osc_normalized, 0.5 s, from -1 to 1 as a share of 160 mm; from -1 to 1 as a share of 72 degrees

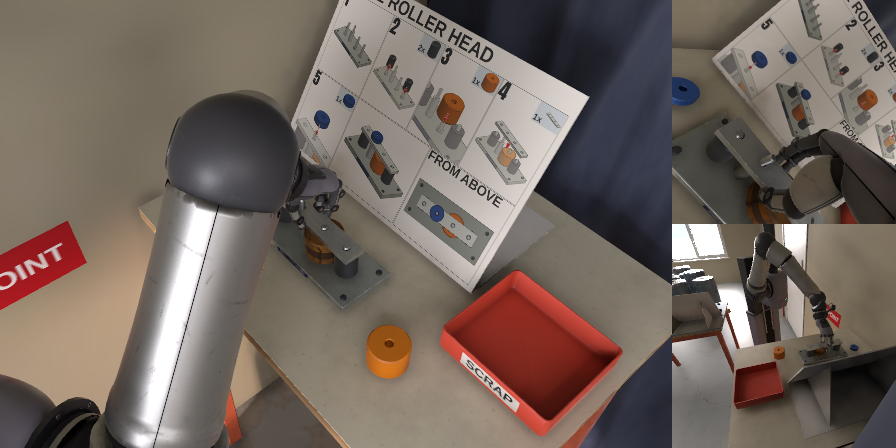R 528 -148 67, 0 0 -100, 84 -54 0, 27, tips 13 19 104, 20 58 105, 5 58 105, -9 36 47. Base. Camera -60 -356 747, 64 19 -75, 28 -96 0

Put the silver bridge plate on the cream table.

[-0.009, 0.003, 0.166, 0.000, 0.000, 0.000, 0.71, -0.004, -0.026, 0.012, 0.002, 0.014, 0.005, -0.001, 0.014, 0.006, 0.000, 0.000, 0.000, 0.000, 0.000, 0.000]
